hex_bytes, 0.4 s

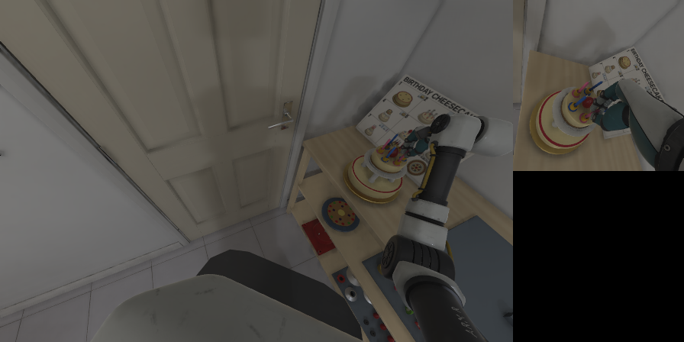R 496 466 418, 2 100 9, 19 -9 98, 0, tips 15 39 124, 24 54 125, 6 52 125, -10 40 65, -21 40 58. Base. Camera 695, 0 80 59, 100 0 0

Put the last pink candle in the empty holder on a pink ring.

7F67F8851800800800FD58017E080680381F804800828803800800800800800800800800800
